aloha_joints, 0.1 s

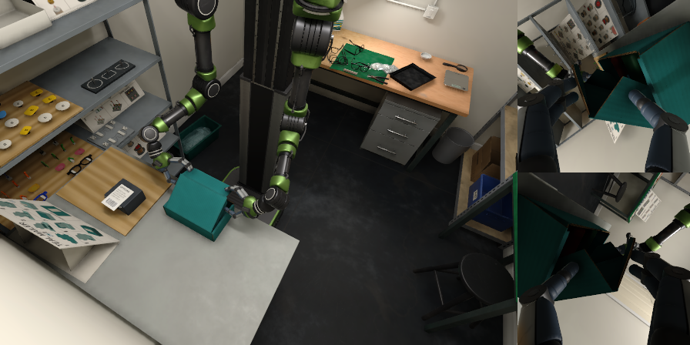R joints 15 -7 89 43 -72 -138, 435 -112 942, -2 95 -32, -60 25 76, 73, tips 0 -45 146, 12 45 146, -12 44 146. L joints 16 -5 87 43 -73 -139, 439 117 942, -4 -95 -32, 60 23 -77, 73, tips 0 46 146, 12 -45 147, -12 -44 146. Torso joints 787. Base. Camera 957 467 1979, -55 -24 -80, -47 88 6
[0.276, -0.095, 1.527, 0.749, -1.281, -2.433, 0.58, 0.000, 0.046, 0.146, 0.012, -0.045, 0.147, -0.012, -0.044, 0.146, 0.264, -0.120, 1.556, 0.742, -1.257, -2.411, 0.58, 0.000, -0.045, 0.146, 0.012, 0.045, 0.146, -0.012, 0.044, 0.146, 0.787, 0.000, 0.000, 0.000]

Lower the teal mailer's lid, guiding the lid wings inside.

[0.283, -0.161, 1.645, 0.687, -1.252, -2.259, 0.57, 0.000, 0.046, 0.146, 0.012, -0.043, 0.147, -0.012, -0.044, 0.146, 0.268, -0.183, 1.670, 0.674, -1.229, -2.234, 0.57, 0.000, -0.046, 0.146, 0.012, 0.043, 0.147, -0.012, 0.045, 0.146, 0.787, 0.000, 0.000, 0.000]
